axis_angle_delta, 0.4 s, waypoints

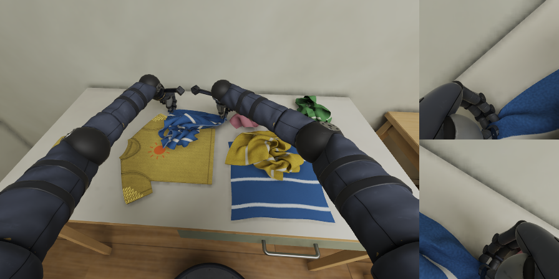R 724 -59 31, 0 0 -100, 95 -31 0, 0, tips 18 43 122, 23 58 125, 5 55 124, -10 43 56, -22 42 51. L 781 176 16, 0 -1 -100, -99 14 0, 0, tips 16 -44 122, 23 -60 125, 6 -58 123, -10 -43 56, -22 -42 51. Base. Head 0 49. Camera 128 0 554, 66 0 -75, 0 -100 0

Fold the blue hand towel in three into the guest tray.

right position: 0.0 0.0 0.1; rotation: -0.71 0.02 0.71 0.7; thumb: 0.1 1.7 -0.7; index: -0.2 -1.2 -0.4; middle: 0.0 -0.9 -0.5; ring: 0.0 0.0 0.0; little: 0.1 -0.1 0.1
left position: 0.0 0.1 0.2; rotation: 0.29 0.95 -0.10 0.1; gripper: 0.0; thumb: 0.1 -1.7 -0.8; index: -0.2 1.1 -0.4; middle: 0.0 0.8 -0.4; ring: 0.0 -0.1 0.0; little: 0.1 0.1 0.1
base: 0.0 0.0 0.0
